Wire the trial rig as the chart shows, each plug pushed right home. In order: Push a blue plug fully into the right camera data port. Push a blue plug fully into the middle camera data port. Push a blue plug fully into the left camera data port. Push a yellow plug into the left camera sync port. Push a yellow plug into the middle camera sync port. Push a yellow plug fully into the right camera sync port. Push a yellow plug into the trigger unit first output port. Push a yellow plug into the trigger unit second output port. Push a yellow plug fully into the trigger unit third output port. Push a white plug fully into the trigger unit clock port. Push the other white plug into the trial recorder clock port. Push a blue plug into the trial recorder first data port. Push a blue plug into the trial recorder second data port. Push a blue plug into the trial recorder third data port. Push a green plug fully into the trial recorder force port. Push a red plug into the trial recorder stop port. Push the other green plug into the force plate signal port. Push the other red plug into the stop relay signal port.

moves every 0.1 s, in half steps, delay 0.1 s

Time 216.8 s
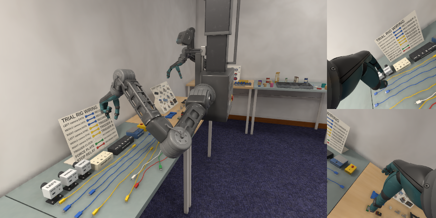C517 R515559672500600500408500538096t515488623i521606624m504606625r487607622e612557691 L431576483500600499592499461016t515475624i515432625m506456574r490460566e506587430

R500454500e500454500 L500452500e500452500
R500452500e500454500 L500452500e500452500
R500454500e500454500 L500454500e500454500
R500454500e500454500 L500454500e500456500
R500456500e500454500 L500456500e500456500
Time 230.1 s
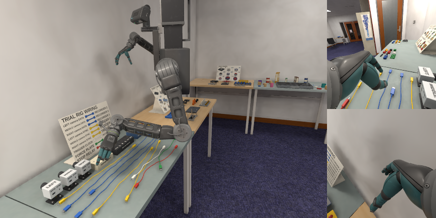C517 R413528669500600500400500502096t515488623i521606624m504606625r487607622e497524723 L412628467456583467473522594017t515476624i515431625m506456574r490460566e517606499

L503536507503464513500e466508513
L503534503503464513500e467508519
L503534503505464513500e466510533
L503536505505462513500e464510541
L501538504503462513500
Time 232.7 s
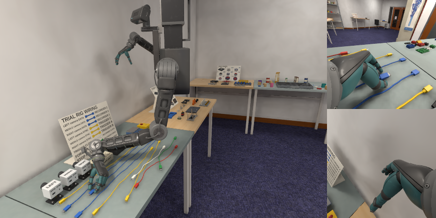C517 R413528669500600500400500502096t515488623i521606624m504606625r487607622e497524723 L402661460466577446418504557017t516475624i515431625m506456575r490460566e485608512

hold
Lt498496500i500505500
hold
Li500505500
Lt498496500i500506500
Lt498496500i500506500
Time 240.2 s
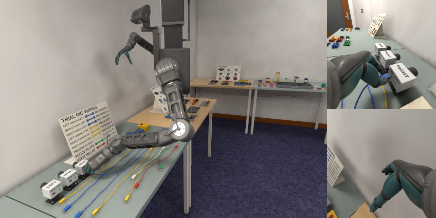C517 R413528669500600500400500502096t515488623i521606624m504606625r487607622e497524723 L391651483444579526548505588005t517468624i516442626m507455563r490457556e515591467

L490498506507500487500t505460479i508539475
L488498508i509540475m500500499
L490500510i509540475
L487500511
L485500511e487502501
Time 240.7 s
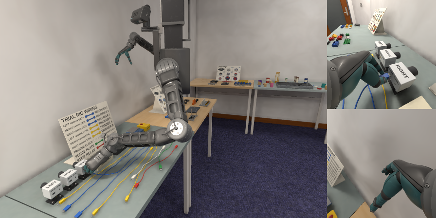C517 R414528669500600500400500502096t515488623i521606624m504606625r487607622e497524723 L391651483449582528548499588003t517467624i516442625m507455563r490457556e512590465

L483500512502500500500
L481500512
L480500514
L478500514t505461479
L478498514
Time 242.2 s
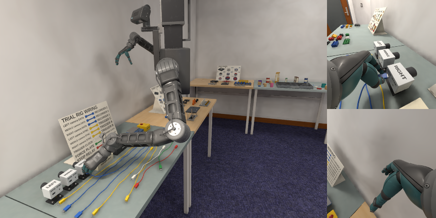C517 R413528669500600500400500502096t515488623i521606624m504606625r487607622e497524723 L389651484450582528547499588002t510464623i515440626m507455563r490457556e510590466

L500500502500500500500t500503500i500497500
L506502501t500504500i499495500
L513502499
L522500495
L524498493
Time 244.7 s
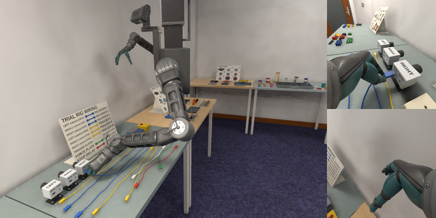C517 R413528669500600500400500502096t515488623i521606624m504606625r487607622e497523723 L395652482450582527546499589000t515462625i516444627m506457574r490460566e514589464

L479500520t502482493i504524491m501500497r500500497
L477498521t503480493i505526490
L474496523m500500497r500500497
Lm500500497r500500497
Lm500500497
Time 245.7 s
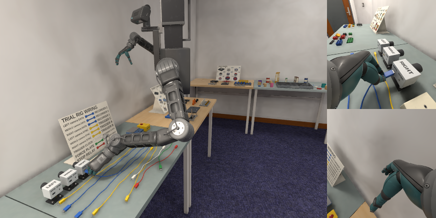C517 R414528669500600500400500502096t515488623i521606624m504606625r487607622e497523723 L395653482450583526546499589000t515461624i516445626m506456566r490459558e514589465

Lm500499498r500499499
hold
hold
L495498505t502483494i504521492
L498500502502500500500t501493497i502508496m500501504r500501504
Lt500505499i499492500m500500506r500500507
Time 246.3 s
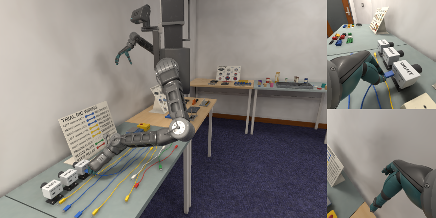C517 R413528669500600500400500502096t515488623i521606624m504606625r487607622e497523723 L395652482450582527546499589000t515462625i516446626m506455563r490458556e515589465

L498500502500500500500t500509500i499489500m500502508r500501507
Lt500510500i499489499m500500503r500501506
L500500502t500507501i499491499m500500502
L502500502t499502500m500500502
Li500499500m500501503
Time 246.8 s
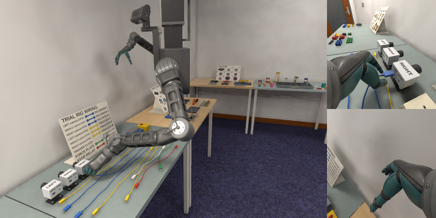C517 R413528669500600500400500502096t515488623i521606624m504606625r487607622e497523723 L395652482450582527546499589012t515472624i515434625m506456571r490460566e515589465

L502500500t500499500i500502501m500500502
L502500500m500499502
Li500502500
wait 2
L498502498t500495500i500505500
L497504493
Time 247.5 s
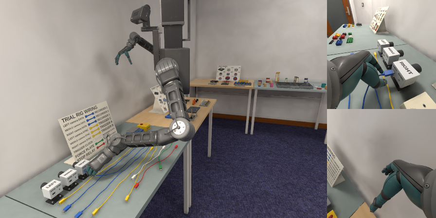C517 R413528669500600500400500502096t515488623i521606624m504606625r487607622e497523723 L395652483450582527546499589010t515471624i515435625m507456574r490460566e515589465

Lt500495500i500505500e495496493
L498500498t500495500i501506500
L498500502t500495500i501506500
L497500503t500495500i501506500
L496498507t500495500i501506500
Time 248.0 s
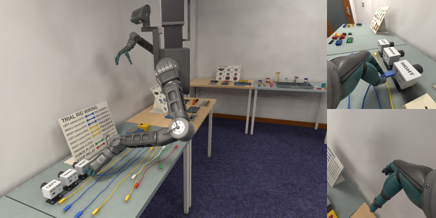C517 R413528669500600500400500502096t515488623i521606624m504606625r487607622e497524723 L395652482450582527546499589000t515464625i516443626m507456574r490460566e514588464

L495496513t501497499i501505499
L490498516t501490496i502512495m500500498r500500498
L484500517t502480493i504522492m500500497r500500497
L480500518t502478492i504524491m500500497
L477498521m500500497r500500497
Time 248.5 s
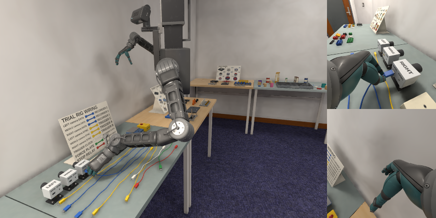C517 R414528669500600500400500502096t515488623i521606624m504606625r487607622e497524723 L395653483451583526546499589000t515461624i516444626m507456573r490460564e514590465

L474496523t503480492m500500497r500500497
L472496522m500500497
Lm500500497r500500497
hold
L480488514m500500497r500499497
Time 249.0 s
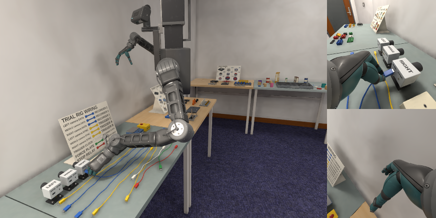C517 R414529669500600500400500502096t515488623i521606624m504606625r487607622e497524723 L394654483451584525545499589000t514460624i516444627m507456568r490460560e512591466

L488484508
L493486503m500500497
L496488501m500500497r500499499
hold
L495496505
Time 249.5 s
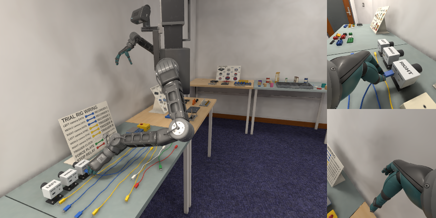C517 R413528669500600500400500502096t515488623i521606624m504606625r487607622e497524723 L395652482450583526545499589000t515460625i517444627m507456564r490459557e514589465

Lm500499500r499499499
hold
hold
L492500506
L490500510500500500500
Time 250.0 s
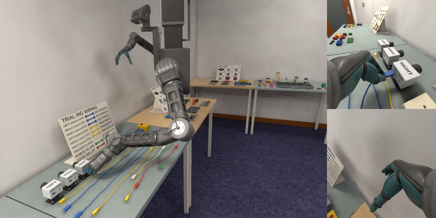C517 R413528669500600500400500502096t515488623i521606624m504606625r487607622e497524723 L395652482450583527546499589000t515460625i517444627m507455563r489457556e514589465

L487500513
L482500516
L477500519
L472500522e480508506
L472498522503502503500
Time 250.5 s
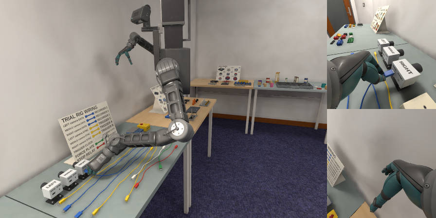C517 R414528669500600500400500502096t515488623i521606624m504606625r487607622e497524723 L394653483451584525545499590000t514460624i516444627m507455563r489457556e513591466

L470496524
hold
L472496522
L480494516
L490490510
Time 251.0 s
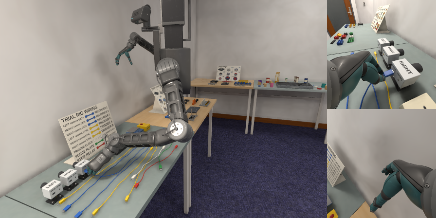C517 R414529668500600500400500502096t515488623i521606624m504606625r487607622e497524723 L394653483451584525544499590000t514460624i516444627m507455563r489457556e512591466

L495490505
L498490502
L498494502
L495496503
hold
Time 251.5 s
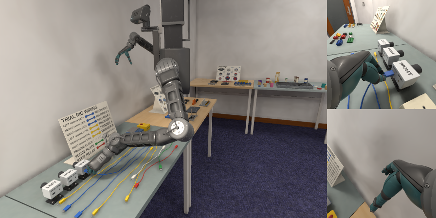C517 R413528669500600500400500502096t515488623i521606624m504606625r487607622e497524723 L394652482451583527545498589000t515460624i517444627m507455563r489457556e514589465

hold
hold
L494500507
L490500510500500500500
L485502513
L480500518
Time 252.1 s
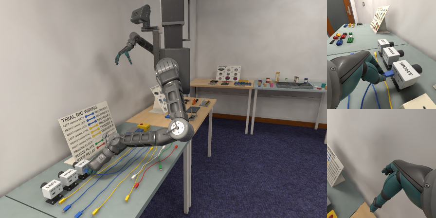C517 R413528669500600500400500502096t515488623i521606624m504606625r487607622e497524723 L394652482451583526545498589000t515460624i517444627m507455563r489457556e513589465

L475500519
L472498522
L470498524
L469496526
hold
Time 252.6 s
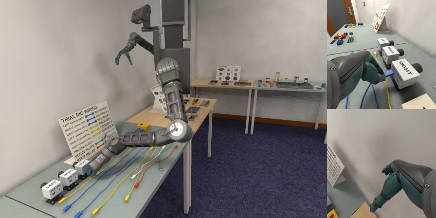C517 R414529668500600500400500501096t515488623i521606624m504606625r487607622e497524723 L393653483452584525544499590000t514459624i516444627m507455563r489457556e511591467

L472494522
L482490516
L492488508e505488487
L497488503
L500490500
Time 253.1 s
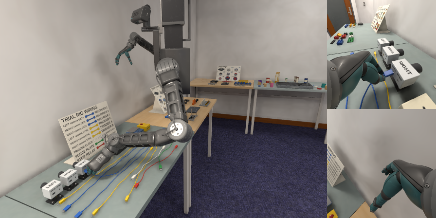C517 R414528669500600500400500502096t515488623i521606624m504606625r487607622e497524723 L394653483451584525544498590000t514459624i516444627m507455563r489457556e512591466

L500492500
hold
hold
hold
L498500502t501483494i502520492r500500501
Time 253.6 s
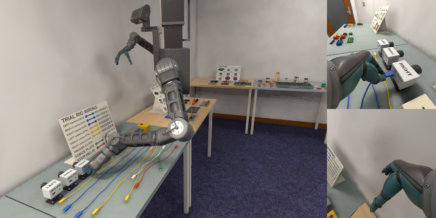C517 R413528669500600500400500502096t515488623i521606624m504606625r487607622e497524723 L394652483451583526545498589000t515460624i517444627m507455563r489457556e513589464

Lt500497498i500507497m500501505r501501504
L495498503502500500500t499512500i497491499m500502508r501503507
L492494508t499518500i492482500m500501507r500501506
L502482502t501519500i496480499m500500506r500501506
L505462495t500510500i496483499m500500504r500500504
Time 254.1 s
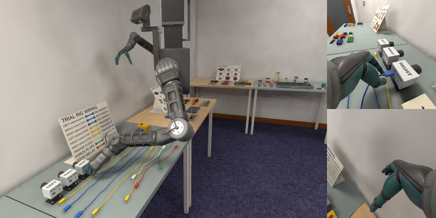C517 R413528669500600500400500502096t515488623i521606624m504606625r487607622e497524723 L394651483451583527545497590011t515472624i517435626m507457571r490459562e513589464

L513440489t500503500i498495499
L520426486500498500500t500499500i500501500e516462465
L517436481498486502500i501504501e514480483
L512458476498472502500e508508510
L506484475498462502500i500502500e501532533
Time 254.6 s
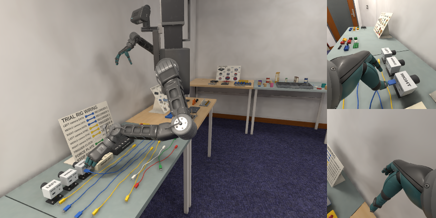C517 R413528669500600500400500502096t515488623i521606624m504606625r487607622e497524723 L398637479449583523539499592020t515477624i515428625m507457574r490459566e517583459

L500500473497460503500e491542541
L498508471497458503500e484542544
L497506469497458503500
L497504467497460503500
L496504464498460502500
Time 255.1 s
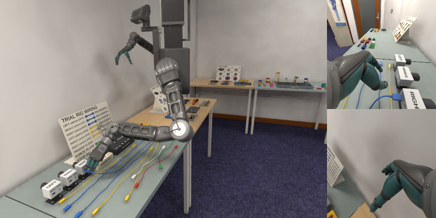C517 R413528669500600500400500502096t515488623i521606624m504606625r487607622e497523723 L397636471442581502504501600019t515477624i515429625m507457574r490459566e514592468

L496502462498460502500
L495502460497460503500
L495502460497460503500e459522528
L495502460497460503500
L492502461498460502500
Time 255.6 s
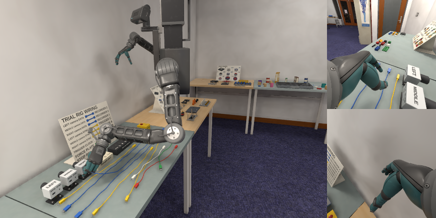C517 R413528669500600500400500502096t515488623i521606624m504606625r487607622e497524723 L396637460443580480470502595019t515477624i515429625m507457574r490459566e506599477

L494506462498458502500
L494512464498458502500
L494520464497460503500
L492528465497460503500
L489538467498462502500e439502523
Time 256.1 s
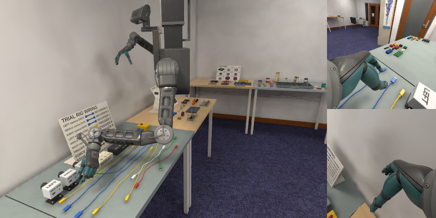C517 R413528669500600500400500502096t515488623i521606624m504606625r487607622e497524723 L394639449452578460439503579019t515477624i515429625m507457574r490459566e494603485

L481548473498472502500e441496517
L476556478498484502500
L478550487500494500500
L485538494
L493518496
